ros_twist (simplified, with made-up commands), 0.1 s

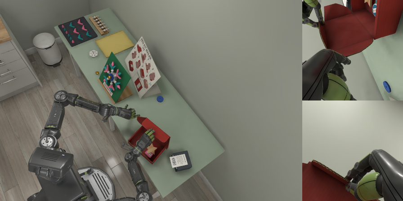R 620 -17 1076, 92 24 -31, 30 7 95, 0, tips 14 39 124, 23 51 125, 4 52 124, -10 43 56, -22 42 51. L 607 196 1027, 83 23 -50, -26 96 1, 71, tips 15 12 123, 15 -104 124, 6 -43 74, -10 -40 66, -21 -39 60. Base. Camera 224 -346 2444, 34 34 -88, 82 -57 10

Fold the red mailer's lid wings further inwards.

right_twist: {linear: {x: 0.000, y: 0.000, z: 0.000}, angular: {x: 0.00, y: 0.00, z: 0.00}}
right_gripper: {position: 0.000}
right_thumb: {thumb_x: 0.000, thumb_y: 0.000, thumb_z: 0.000}
right_index: {index_x: 0.000, index_y: 0.000, index_z: 0.000}
right_middle: {middle_x: 0.000, middle_y: 0.000, middle_z: 0.000}
right_ring: {ring_x: 0.000, ring_y: 0.000, ring_z: 0.000}
right_little: {little_x: 0.000, little_y: 0.000, little_z: 0.000}
left_twist: {linear: {x: -0.024, y: -0.028, z: 0.001}, angular: {x: 0.00, y: 0.00, z: 0.00}}
left_gripper: {position: 0.073}
left_thumb: {thumb_x: 0.000, thumb_y: 0.000, thumb_z: 0.000}
left_index: {index_x: 0.000, index_y: 0.000, index_z: 0.000}
left_middle: {middle_x: 0.000, middle_y: 0.000, middle_z: 0.000}
left_ring: {ring_x: 0.000, ring_y: 0.000, ring_z: 0.000}
left_little: {little_x: 0.000, little_y: 0.000, little_z: 0.000}
cmd_vel: {linear: {x: 0.000, y: 0.000}, angular: {z: 0.00}}
